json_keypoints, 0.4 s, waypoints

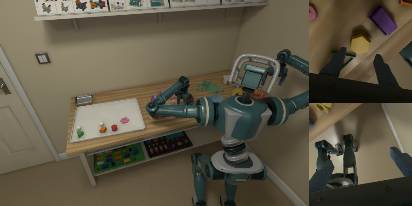R 285 -304 289, 0 0 -100, 0 -100 0, 110. L 303 309 96, 0 0 -100, -73 -69 0, 54. Base. Camera -792 504 909, 81 1 -59, 1 -100 -1
{"right": {"points": [285.1, -303.5, 408.7, 285.1, -238.6, 288.7, 285.0, -368.6, 288.7]}, "left": {"points": [302.4, 309.1, 215.8, 275.6, 283.5, 95.7, 329.7, 334.7, 95.9]}, "base": [0.0, 0.0, 0.000]}

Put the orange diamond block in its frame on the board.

{"right": {"points": [285.2, -303.5, 409.0, 285.4, -238.5, 289.0, 285.2, -368.5, 289.0]}, "left": {"points": [302.8, 309.1, 215.5, 275.8, 283.5, 95.5, 329.9, 334.7, 95.6]}, "base": [-1.5, 5.5, 0.000]}
